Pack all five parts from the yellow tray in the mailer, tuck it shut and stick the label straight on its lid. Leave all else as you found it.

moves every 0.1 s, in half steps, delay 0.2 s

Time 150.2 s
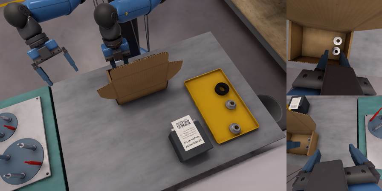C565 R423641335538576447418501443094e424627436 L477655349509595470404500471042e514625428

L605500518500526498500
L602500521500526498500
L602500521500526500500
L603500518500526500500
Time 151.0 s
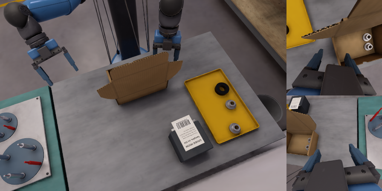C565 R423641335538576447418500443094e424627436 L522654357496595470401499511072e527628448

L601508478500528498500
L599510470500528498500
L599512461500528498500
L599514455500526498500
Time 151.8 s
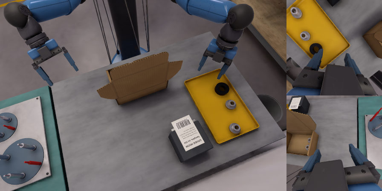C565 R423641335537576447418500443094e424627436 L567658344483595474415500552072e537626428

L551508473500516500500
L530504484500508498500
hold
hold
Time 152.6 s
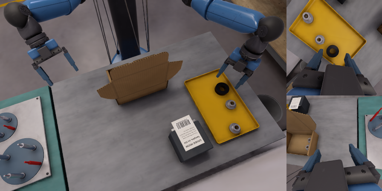C565 R423641335537576447418500443094e424627436 L582661337480595477423500564072e549620415

L504546499
L504550499498500500500
L504548499
L500542500
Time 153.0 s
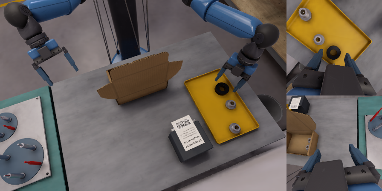C565 R423641335537576447418500443094e424627436 L583669336480595477423499564072e549620415

L500532502
L500522502
hold
hold
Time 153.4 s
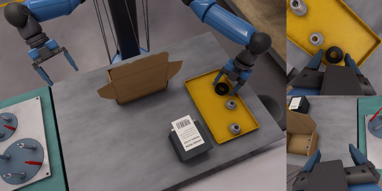C565 R423641335537576447418500443094e424627436 L583677336480595476423500564072e549620416

L500500500500500500460
L500500500500500500460
L500500500500500500460
hold
L500498500500500500460
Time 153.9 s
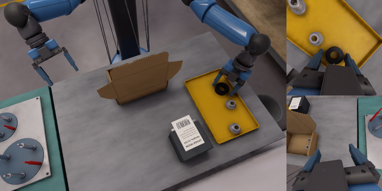C565 R423641335537576447418500443094e424627436 L583678336480595476423500564072e549620416

L500498500500500500490
L500496500500500500490
L500478500500500498490
L500456502
L500434502
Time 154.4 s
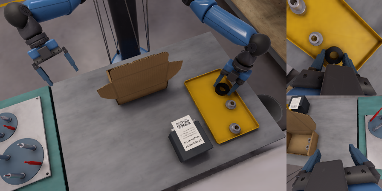C565 R423641335537576447418500443094e424627436 L583678336480595476423500564057e549620416

L501420502500500502500
L501420502
L500432500
L500460498
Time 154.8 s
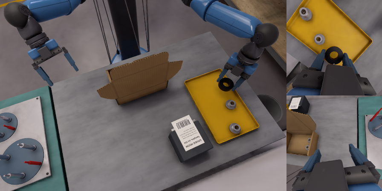C565 R423641335537576447418500443094e424627436 L583665337481595476423500564057e549620415

L500486500
hold
hold
L478494515500492500500
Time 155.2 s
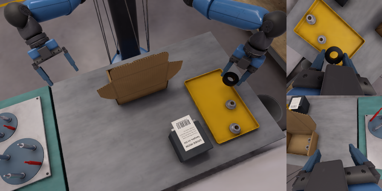C565 R423641335537576447418500443094e424627436 L583656337480595476423500564057e550619414

L455492533500484500500
L433492548500478500500
L419492557500472500500
L415490558500470500500
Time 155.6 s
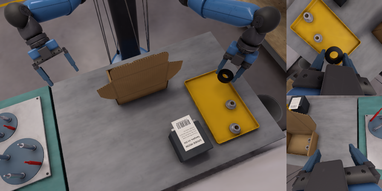C565 R424641335537576447418500443094e424627436 L577655341482595475418500557057e546622418

L414488554500470502500
L412490545500470502500
L407494538500470500500
L403496529500468500500
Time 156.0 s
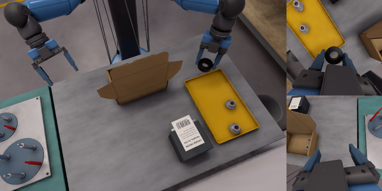C565 R423641335537576447418500443094e424627436 L558653353489595471407500537057e533627435

L399496518500468502500
L398498505500468502500
L397500495500470502500
L399500485500470502500
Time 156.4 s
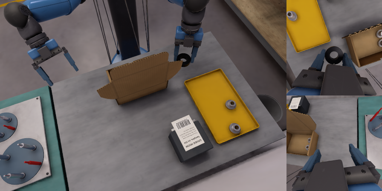C565 R423641335537576447418500443094e424627436 L536653359497595469401501513057e527628449

L403500476500470502500
L402500473500472502500
L397500474500472502500
L397502474500472502500
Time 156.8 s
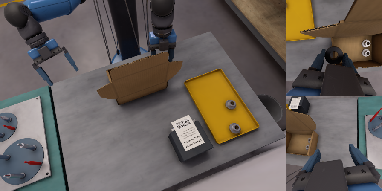C565 R423641335537576447418500443094e424627436 L514653355504595469401501489057e527628447

L402510473500474502500
L429536479500480502500
L458562486500488500500
L483576494
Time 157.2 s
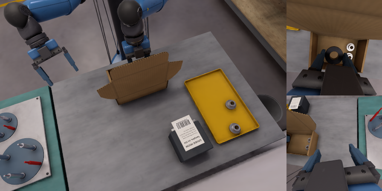C565 R423641335537576447418500443094e424627436 L492656349510595470405500469057e522627434

L496578499500498502500
L501564502
L504546501
L502530500
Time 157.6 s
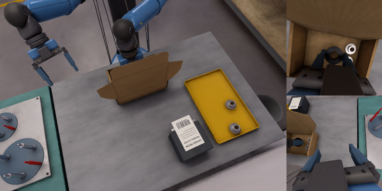C565 R423641335537576447418500443094e424627436 L488672348511595471406500465057e520627434

L502518500
L502508500
hold
hold
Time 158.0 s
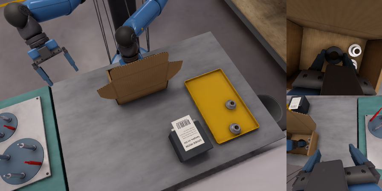C565 R423641335537576447418500443094e424627436 L488678348511595471406500465057e521627435

L502502500500502500514
L502502500500500500513
hold
hold
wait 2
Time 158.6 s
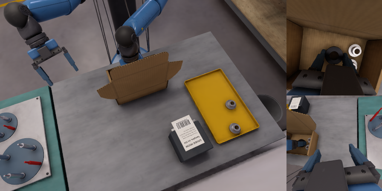C565 R423641335537576447418500443094e424627436 L489678348511595471406500465057e521627435

L500488500
L500470500
L500446500
L500420500
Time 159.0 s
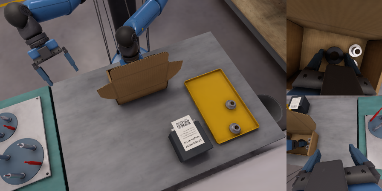C565 R423641335537576447418500443094e424627436 L489678348511595471406500465070e521627435

L512412503500500500474
L531416507
L558440513
L586472520502500499500
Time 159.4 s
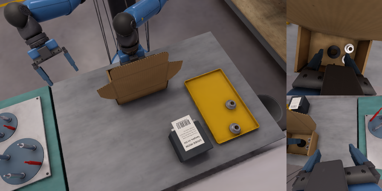C565 R423641335537576447418500443094e424627436 L490662348511595470406499465070e520627434

L605492526
L609496527
L609496525
L607496525
